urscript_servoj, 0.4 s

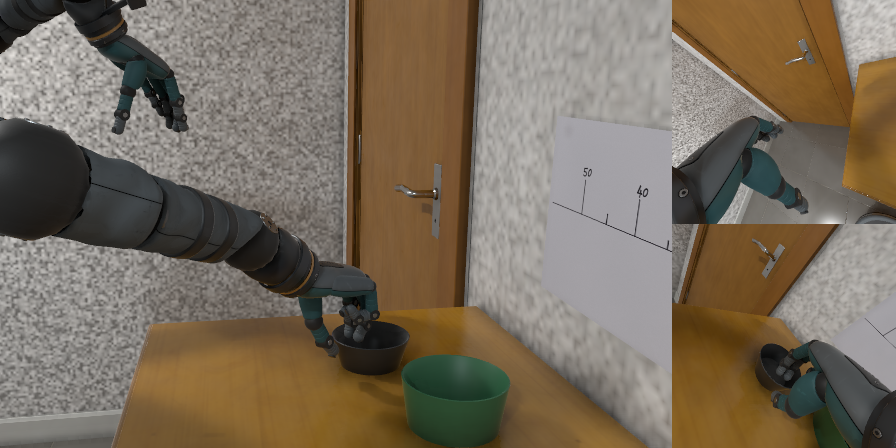R joints 81 114 -102 122 39 -24 52, 367 -436 50, 29 -5 -96, 94 -17 29, 24, tips 15 27 124, 24 66 125, 7 66 125, -10 40 66, -22 39 60. L joints 127 6 -80 94 91 -100 89, 376 -76 307, 0 0 -100, -100 0 0, 96, tips 15 12 123, 21 -106 124, 4 -106 125, -13 -107 122, -28 -104 102. Torso joints 705. Camera -254 -854 351, 81 56 -20, 57 -82 1
servoj([1.4063, 1.9895, -1.7856, 2.1337, 0.6790, -0.4117, 0.9118]) # right
rq_move(192) # right
set_thumb([0.015, 0.027, 0.124]) # right
set_index([0.024, 0.066, 0.125]) # right
set_middle([0.007, 0.066, 0.125]) # right
set_ring([-0.010, 0.040, 0.066]) # right
set_little([-0.022, 0.039, 0.060]) # right
servoj([2.2199, 0.0999, -1.3980, 1.6425, 1.5865, -1.7432, 1.5450]) # left
rq_move(0) # left
set_thumb([0.015, 0.012, 0.123]) # left
set_index([0.021, -0.106, 0.124]) # left
set_middle([0.004, -0.106, 0.125]) # left
set_ring([-0.013, -0.107, 0.122]) # left
set_little([-0.028, -0.104, 0.102]) # left
set_torso([0.705])

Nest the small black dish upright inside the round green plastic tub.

servoj([1.4434, 1.9674, -1.8460, 2.1155, 0.6130, -0.4063, 0.9597]) # right
rq_move(223) # right
set_thumb([0.015, 0.032, 0.124]) # right
set_index([0.024, 0.059, 0.125]) # right
set_middle([0.007, 0.058, 0.125]) # right
set_ring([-0.010, 0.041, 0.066]) # right
set_little([-0.021, 0.039, 0.060]) # right
servoj([2.2202, 0.1005, -1.3976, 1.6438, 1.5869, -1.7435, 1.5457]) # left
